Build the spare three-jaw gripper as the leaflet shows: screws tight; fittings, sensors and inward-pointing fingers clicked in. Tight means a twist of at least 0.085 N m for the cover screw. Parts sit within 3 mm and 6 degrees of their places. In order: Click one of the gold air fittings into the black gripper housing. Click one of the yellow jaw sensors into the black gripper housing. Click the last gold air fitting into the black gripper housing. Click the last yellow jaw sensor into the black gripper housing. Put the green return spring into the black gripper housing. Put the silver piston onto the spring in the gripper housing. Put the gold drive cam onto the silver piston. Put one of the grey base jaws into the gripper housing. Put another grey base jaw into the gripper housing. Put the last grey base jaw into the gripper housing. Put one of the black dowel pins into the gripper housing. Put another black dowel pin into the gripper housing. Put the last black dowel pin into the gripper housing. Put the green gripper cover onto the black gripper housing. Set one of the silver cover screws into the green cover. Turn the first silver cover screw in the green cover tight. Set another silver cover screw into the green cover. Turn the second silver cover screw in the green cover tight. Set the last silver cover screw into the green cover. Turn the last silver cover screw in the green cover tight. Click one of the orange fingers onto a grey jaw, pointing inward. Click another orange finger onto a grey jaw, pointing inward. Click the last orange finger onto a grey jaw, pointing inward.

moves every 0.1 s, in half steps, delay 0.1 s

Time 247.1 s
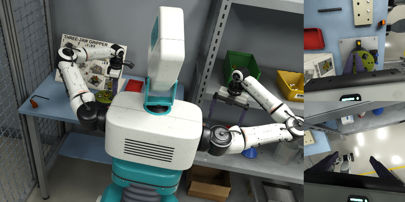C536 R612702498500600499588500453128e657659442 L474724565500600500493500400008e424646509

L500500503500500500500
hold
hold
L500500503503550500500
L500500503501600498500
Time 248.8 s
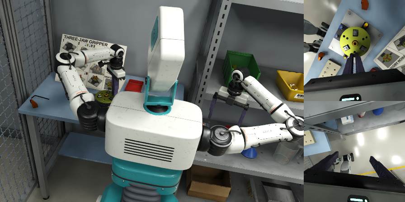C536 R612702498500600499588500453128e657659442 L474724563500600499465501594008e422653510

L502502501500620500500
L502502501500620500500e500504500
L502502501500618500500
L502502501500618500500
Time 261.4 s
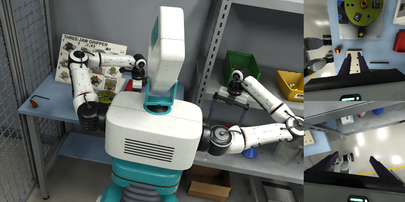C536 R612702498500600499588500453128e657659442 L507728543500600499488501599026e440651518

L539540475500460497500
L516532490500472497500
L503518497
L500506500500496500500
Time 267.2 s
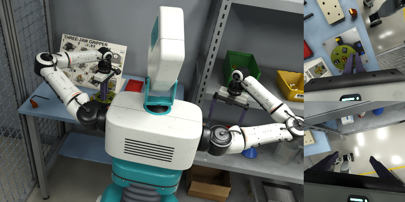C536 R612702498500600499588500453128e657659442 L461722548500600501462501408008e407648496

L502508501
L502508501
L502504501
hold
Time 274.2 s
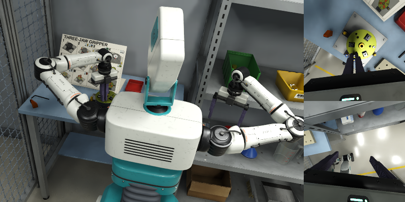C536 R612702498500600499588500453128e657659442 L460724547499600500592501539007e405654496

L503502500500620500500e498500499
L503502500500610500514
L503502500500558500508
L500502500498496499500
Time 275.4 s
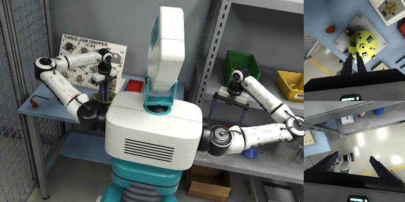C536 R612702498500600499588500453128e657659442 L460724547500600499555501584015e405653496

L500500500500382500500
L502500501500382500500
L500500500500382500500e500490497
L500500500500384500500
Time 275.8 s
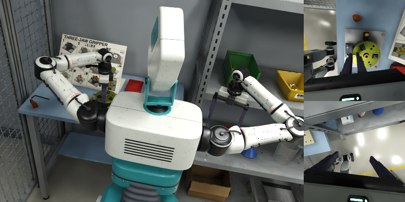C536 R612702498500600499588500453128e657659442 L461724546500600499470501595015e406652496

L500500500500384500500
L500502500500382500500
L500500500500382500500e500492497
L500500500500382500500
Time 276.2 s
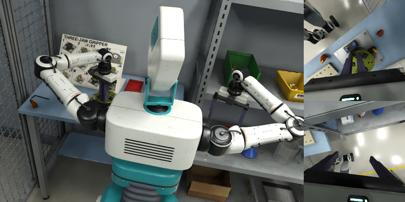C536 R612702498500600499588500453128e657659442 L461724547501600499407501537015e406650496

L503500500500384500500
L500500500500390500484e503490500
L500500500502420501500
L500500500502456501500
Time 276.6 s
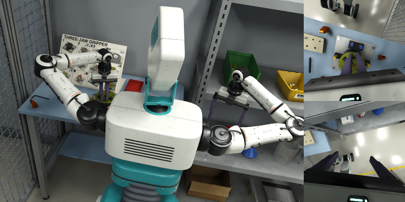C536 R612702498500600499588500453128e657659442 L461724548501600500410501457015e406649496

L500502500500482500500
L500500500
hold
L500500500500500500500
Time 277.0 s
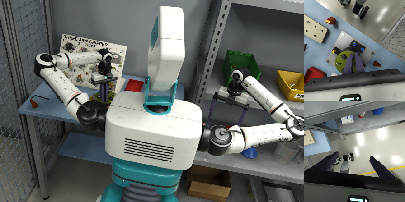C536 R612702498500600499588500453128e657659442 L461724547500600501416501445008e406649496

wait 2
L500500500500548500500
L500500500500598500500
L500500500500614500500
L500500500500616500500e500502500
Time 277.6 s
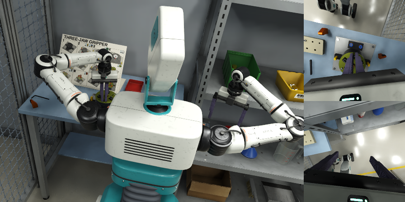C536 R612702498500600499588500453128e657659442 L461724547501600500400501499008e406650496

L502500501500616500500
L502500501500616500500
L502500501500616500500
L502500501500618500500e497502497
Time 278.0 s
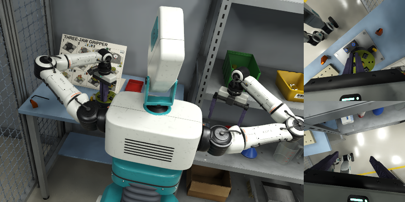C536 R612702498500600499588500453128e657659442 L461724546500600500435500576008e406652496

L503500500500618500500
L503500500500616500500
L503500500498616499500
L503500500498616499500e497502497
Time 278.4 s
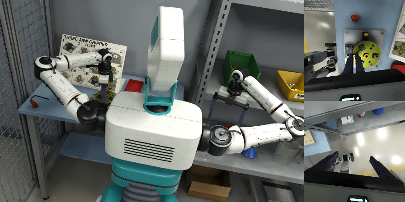C536 R612702498500600499588500453128e657659442 L460724547499600500518501598008e405653496

L501500498498616499500
L501498498500616500500
L501498498500618500500
L503498500500618500500e502504504
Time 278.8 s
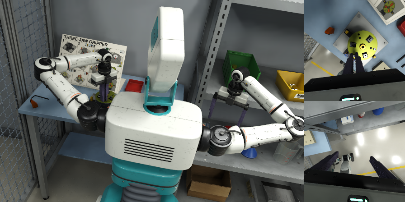C536 R612702498500600499588500453128e657659442 L460724547499600500587501549008e405654496

L501498498498616499500
L501498498500616500500
L501498498500616500500e502500501
L501498498500606500514
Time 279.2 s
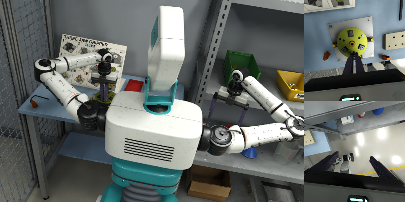C536 R612702498500600499588500453128e657659442 L460724548500600500593500464008e405655496

L501498498500556500508
L498498499500496500500
L498498499500440500500
L498498499499402502500
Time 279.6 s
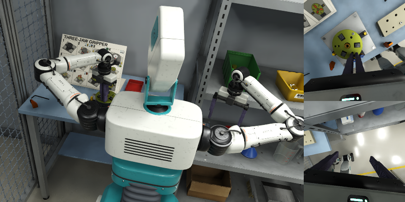C536 R612702498500600499588500453128e657659442 L460724548500600501592500460016e405655496

L500500500500386500500e503490500
L502502501500382500500
L500500500500382500500
L500500500498382499500
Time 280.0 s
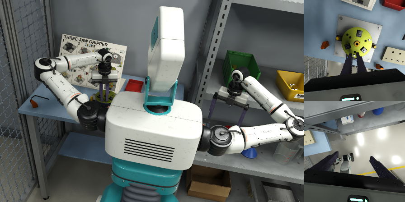C536 R612702498500600499588500453128e657659442 L460724547499600500590501544016e405654497

L500500500500382500500e500490497
L500500500500382500500
L500500500500384500500
L500500500500384500500
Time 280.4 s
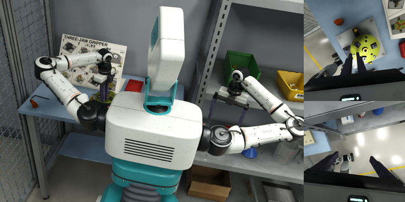C536 R612702498500600499588500453128e657659442 L460724547500600499523501597016e406653496

L500500500500382500500e500492497
L500500500500382500500
L500500500500382500500
L500500500500382500500e500492497
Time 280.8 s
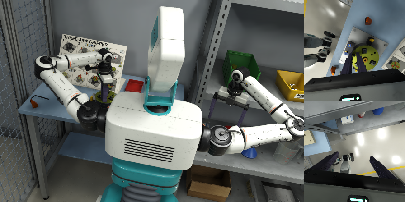C536 R612702498500600499588500453128e657659442 L461724547500600499439501579016e406652496

L500500500500384500500
L502498501500384500500
L500500500500382500500
L500502500500388500484e501490498
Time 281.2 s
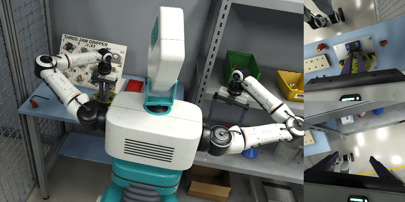C536 R612702498500600499588500453128e657659442 L461724547501600500400501503016e406651496

L500502500500420500500
L500500500502456501500
L500500500502482501500
hold
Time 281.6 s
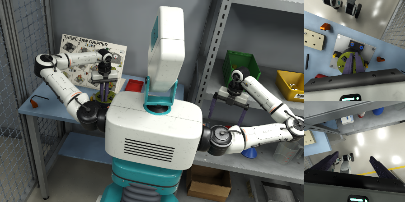C536 R612702498500600499588500453128e657659442 L461724547500600501407501463008e406649496

hold
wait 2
L502500501500550500500
L502500501500600500500
L502500501500618500500e500502500
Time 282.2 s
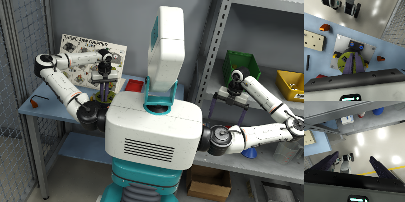C536 R612702498500600499588500453128e657659442 L461724547500600500401500487008e406650496

L502500501500620500500
L502500501500620500500
L502500501498620499500
L502500501498620499500
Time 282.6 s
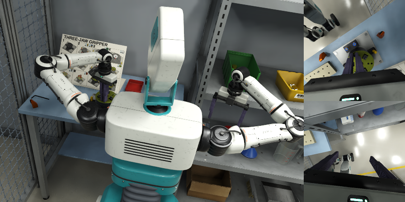C536 R612702498500600499588500453128e657659442 L461724547500600500428500569008e406652496

L503500500501620498500e498502499
L503500500501620498500
L503500500500620500500
L503500500500620500500
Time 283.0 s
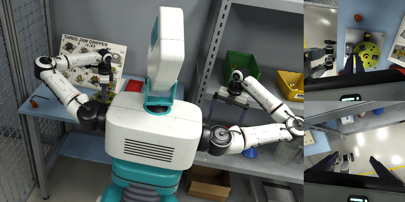C536 R612702498500600499588500453128e657659442 L460724547500600500509500600008e405653496

L501500498498620499500e500500500
L501500498498620499500
L501500498500620500500
L501500498500618500500
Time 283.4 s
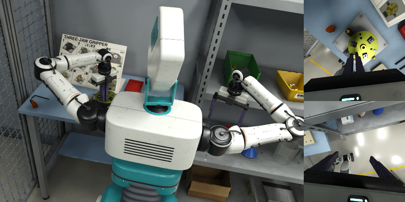C536 R612702498500600499588500453128e657659442 L460724547500600500584501555008e405654496

L501500498500618500500
L501500498500620500500e500500500
L501500498500610500514
L501500498500558500507
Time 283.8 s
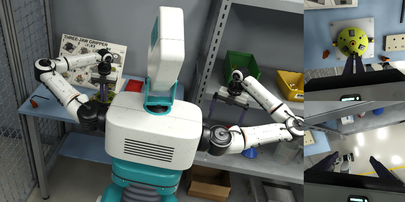C536 R612702498500600499588500453128e657659442 L460724548499600500595501469008e405655496

L501500498500496500500
L501500498500438500500
L500498500500400500500
L499498502500386500500e500490497
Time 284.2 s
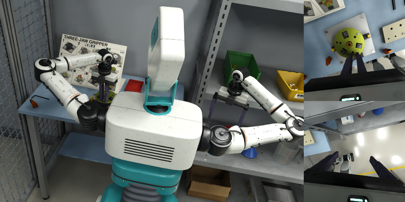C536 R612702498500600499588500453128e657659442 L460724547499600500599501484015e405655497

L499498502498384499500
L499498502498382499500
L500500500500382500500
L500502500500382500500e500490497
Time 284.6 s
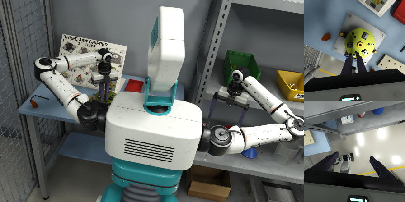C536 R612702498500600499588500453128e657659442 L460724547500600499575501566015e405654496

L500502500500382500500
L500500500500384500500
L500498500500384500500
L500498500500382500500
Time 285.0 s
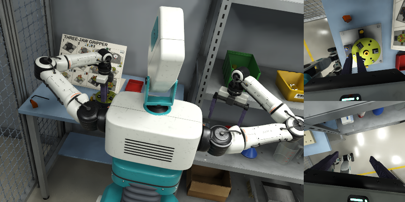C536 R612702498500600499588500453128e657659442 L460724547500600499497501600015e406652496

L500500500500382500500e500490497
L500500500500384500500
L500500500500384500500
L500500500500382500500
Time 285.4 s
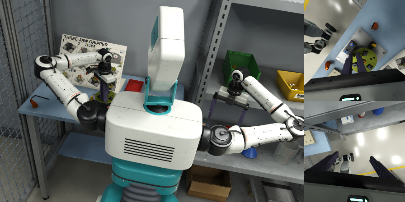C536 R612702498500600499588500453128e657659442 L461724547501600499421501561015e406651496

L500500500500382500500e501490498
L500500500500382500500
L501500498500390500484
L501502498500420500500
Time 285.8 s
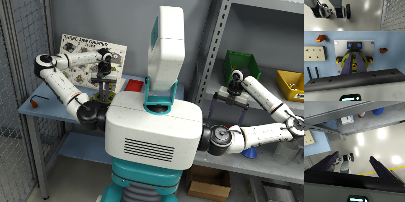C536 R612702498500600499588500453128e657659442 L461724547501600500403501477015e406650496

L500502500500456500500
L500500500500482500500
L500500500500494500500
hold
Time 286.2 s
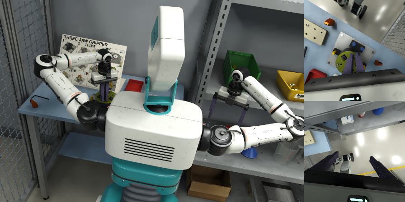C536 R612702498500600499588500453128e657659442 L461724547501600500414501449008e406650496

hold
hold
hold
L502500501500550500500e501494498
L502500501500600500500
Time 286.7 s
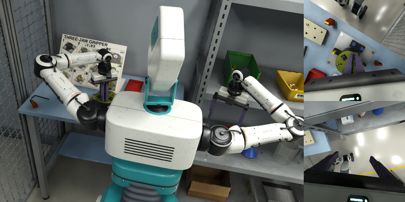C536 R612702498500600499588500453128e657659442 L461724547501600500407501462008e406649496

L502500501500618500500
L500500500501618498500
L500500500501618498500e497508500
L502500501500620500500
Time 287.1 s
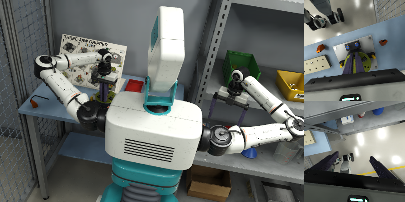C536 R612702498500600499588500453128e657659442 L461724547501600500412501548008e406651496

L502500501500620500500
L502500501500620500500e498504499
L502500501500618500500
L503500500500618500500
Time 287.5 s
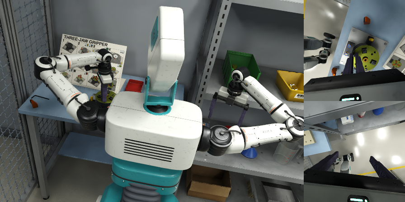C536 R612702498500600499588500453128e657659442 L460724546500600499483501599008e406652496

L503500500498620499500e497506500
L503500500498620499500
L503500500500618497500e498502499
L503500500501618498500
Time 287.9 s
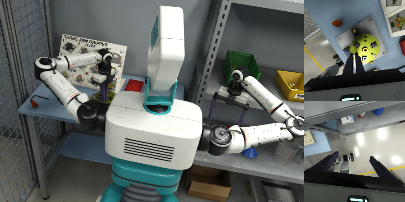C536 R612702498500600499588500453128e657659442 L460724547500600499566501575008e405653496

L501500498500620500500
L501500498500620500500
L501500498500618500500e500502500
L501500498500608500515
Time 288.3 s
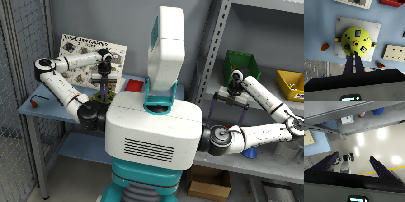C536 R612702498500600499588500453128e657659442 L460724548499600500600501495007e405655496

L501500498500558500508
L501500498500498500500
L501498498500442500500
L500498500498406499500
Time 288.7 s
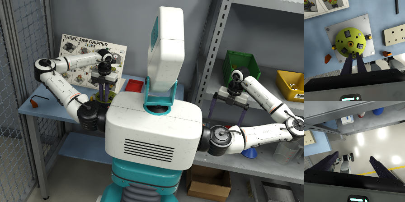C536 R612702498500600499588500453128e657659442 L460724547499600501599501488015e405655496

L500500500498392499500e501488498
L498500499500388500500
L500498500500388500500
L500500500500388500500
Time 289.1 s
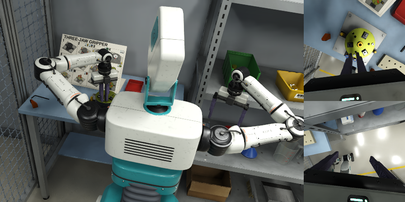C536 R612702498500600499588500453128e657659442 L460724547500600500576500565015e405653496

L500500500500388500500
L500500500500390500500e500490497
L500500500500390500500
L500500500500388500500
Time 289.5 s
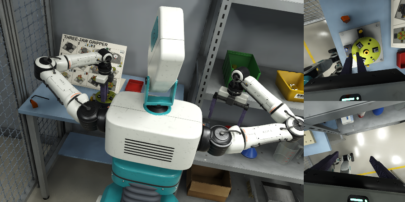C536 R612702498500600499588500453128e657659442 L460724546500600500503501600015e406652496

L499500502500388500500
L499500502500390500500e500492497
L500500500500390500500
L500500500500388500500
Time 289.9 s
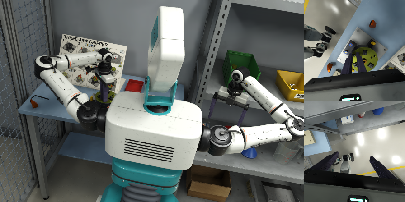C536 R612702498500600499588500453128e657659442 L461724547500600499427501569015e406651496

L500500500501388498500
L500500500501390498500e500492497
L500500500500390500500
L500500500500388500500
